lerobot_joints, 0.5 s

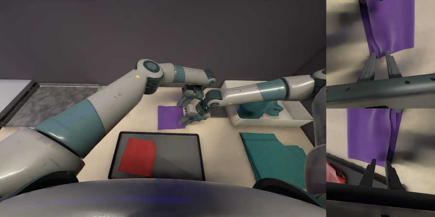R joints 83 43 -117 121 -108 42 -102, 459 -110 38, -1 41 -91, 5 -91 -41, 27. L joints 79 -19 -114 48 88 -92 -107, 600 -104 36, -2 42 -91, -5 91 42, 27. Torso joints 767. Base. Camera 128 0 680, 56 2 -83, 3 -100 0
{"right_j1.pos": 82.6, "right_j2.pos": 43.4, "right_j3.pos": -117.3, "right_j4.pos": 121.1, "right_j5.pos": -108.3, "right_j6.pos": 41.8, "right_j7.pos": -101.7, "right_grip.pos": 21, "left_j1.pos": 79.4, "left_j2.pos": -19.3, "left_j3.pos": -114.0, "left_j4.pos": 48.1, "left_j5.pos": 88.2, "left_j6.pos": -91.5, "left_j7.pos": -107.3, "left_grip.pos": 21, "t1.pos": 766.7, "forward.pos": 0.0, "left.pos": 0.0, "turn_left.pos": 0.0}

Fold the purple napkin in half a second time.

{"right_j1.pos": 90.1, "right_j2.pos": 39.5, "right_j3.pos": -119.7, "right_j4.pos": 124.3, "right_j5.pos": -107.3, "right_j6.pos": 55.2, "right_j7.pos": -94.5, "right_grip.pos": 21, "left_j1.pos": 82.4, "left_j2.pos": -12.4, "left_j3.pos": -107.4, "left_j4.pos": 60.3, "left_j5.pos": 88.5, "left_j6.pos": -83.1, "left_j7.pos": -103.0, "left_grip.pos": 23, "t1.pos": 763.5, "forward.pos": -0.2, "left.pos": 0.0, "turn_left.pos": 0.0}
